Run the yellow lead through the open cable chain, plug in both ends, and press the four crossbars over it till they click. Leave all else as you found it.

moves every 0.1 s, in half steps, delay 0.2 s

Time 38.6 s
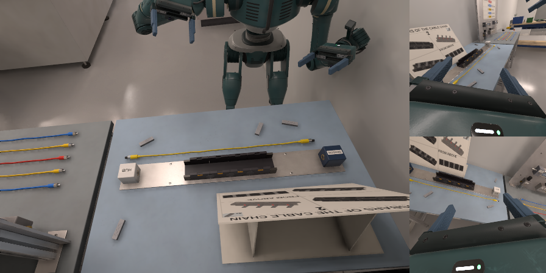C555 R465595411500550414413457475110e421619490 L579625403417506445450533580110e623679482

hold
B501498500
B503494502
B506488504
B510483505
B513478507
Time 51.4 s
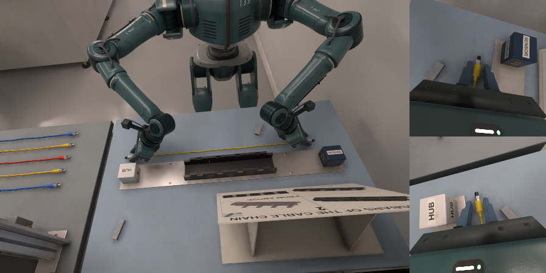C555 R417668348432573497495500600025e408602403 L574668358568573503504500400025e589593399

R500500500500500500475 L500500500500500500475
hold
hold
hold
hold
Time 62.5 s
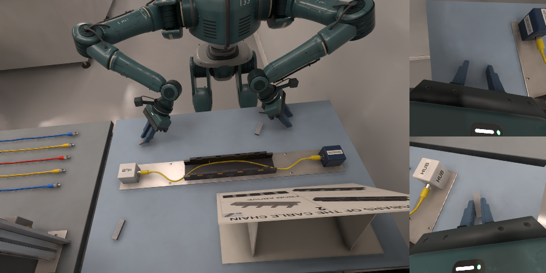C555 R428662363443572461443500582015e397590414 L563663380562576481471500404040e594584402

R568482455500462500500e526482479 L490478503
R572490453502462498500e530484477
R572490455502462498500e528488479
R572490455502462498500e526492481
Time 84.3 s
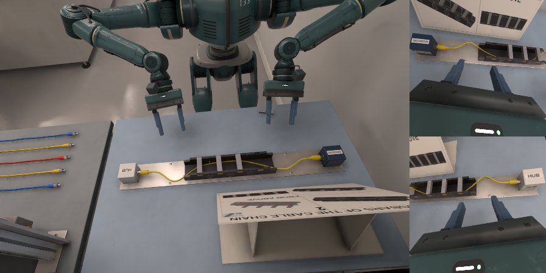C555 R459642353514573433402500480060e389583426 L545642357493573432401500510060e614573419

L452524442490488501500
L443526435490488499500e420520442
L446526439488490499500e421522450
L459520454490492501500
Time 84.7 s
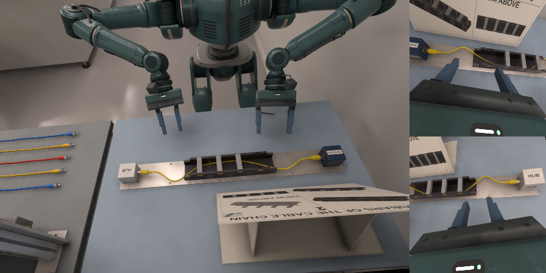C555 R459642353514573433402500480040e389583426 L537646347497569428400500504082e601577408

L475514470494494501500
L488504485
hold
hold
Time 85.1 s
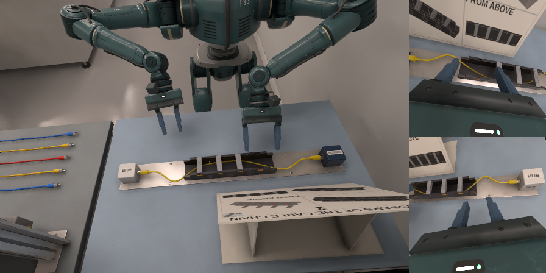C555 R459642353514573433402500480040e389583426 L529650338501565424400500498082e592581403

hold
B499500500
B490500501
B476500502
R500496504 B464501502
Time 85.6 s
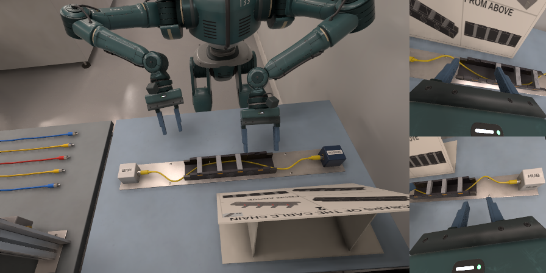C555 R459642353514573433402500480040e389583427 L529650338501564424400500498082e592581403

B462501502
B473500502
B489500501
hold
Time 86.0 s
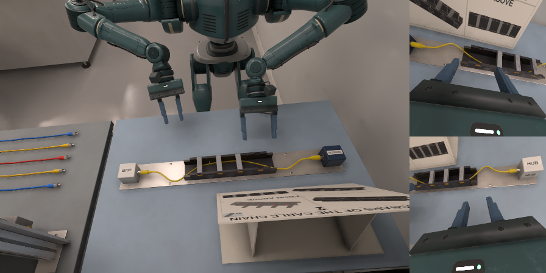C555 R460641368514573433402500479040e389583441 L529649353502564423400500498082e592581419

hold
hold
hold
hold
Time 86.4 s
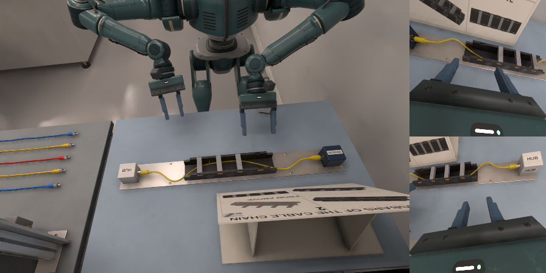C555 R460642369514573433402500479040e389583441 L529650354502564424400500498082e592581419

R493500493500502500520 L501490506
R484500481 L500476516
R468500465500504500500 L499460528
R455500452500508500500 L498450536
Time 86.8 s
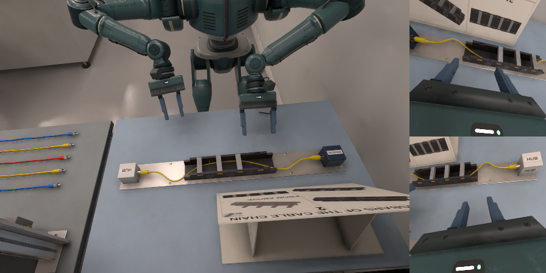C555 R459642367514573433402500480050e389584441 L529648355502564424400500498082e593579420

R450500447500508500500 L499456530
R452500446500508500500 L500472520
R464500457500506500500 L501488510500498500500e499486506
R480498476500504500500e506494495 L498496504
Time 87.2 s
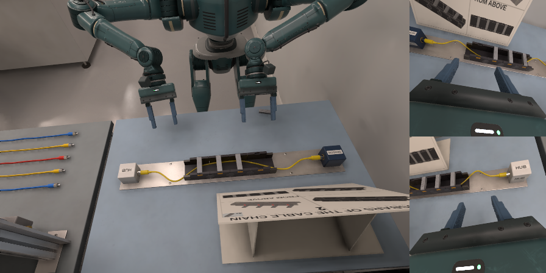C555 R450642357510573433401500485060e388585442 L529639361502564423400500498082e595574423

R489498489
hold
hold
hold
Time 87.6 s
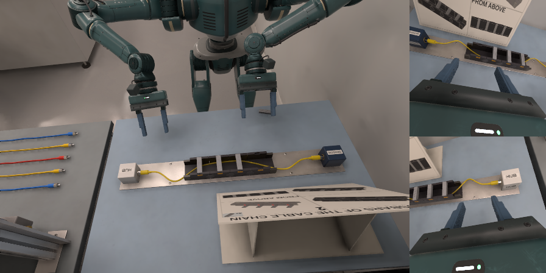C555 R445641352509573432401500488060e389584441 L529638362502564423400500497082e595573423

hold
L514502495502504500478
L531506489506508499500
L557512482512512501500
L572516479516516500500e566508536
